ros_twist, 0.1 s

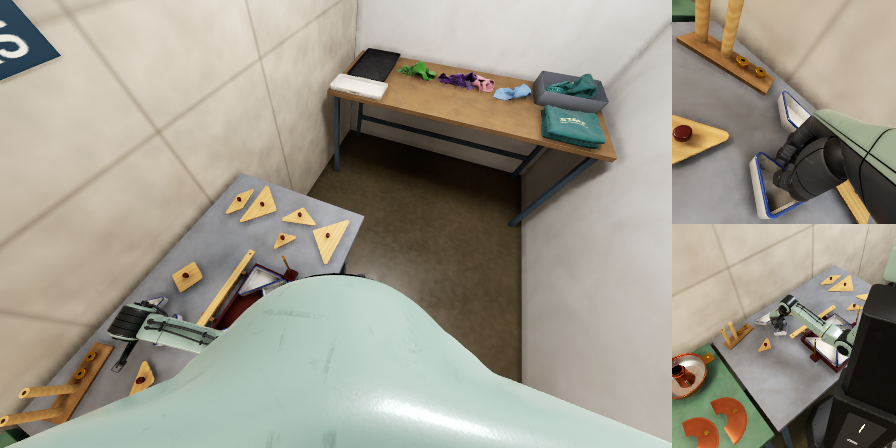R 209 570 846, -4 -14 -99, 35 93 -14, 0, tips 20 48 148, 29 65 150, 8 64 149, -13 49 72. Base. Camera 99 0 1666, 54 -1 -84, -1 -100 0

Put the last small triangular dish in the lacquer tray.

twist: {linear: {x: 0.000, y: 0.000, z: 0.000}, angular: {x: 0.00, y: 0.00, z: 0.00}}
gripper: {position: 0.000}
thumb: {thumb_x: 0.000, thumb_y: 0.000, thumb_z: 0.000}
index: {index_x: 0.000, index_y: 0.000, index_z: 0.000}
middle: {middle_x: 0.000, middle_y: 0.000, middle_z: 0.000}
ring: {ring_x: 0.000, ring_y: 0.003, ring_z: -0.016}
cmd_vel: {linear: {x: 0.000, y: 0.000}, angular: {z: 0.00}}
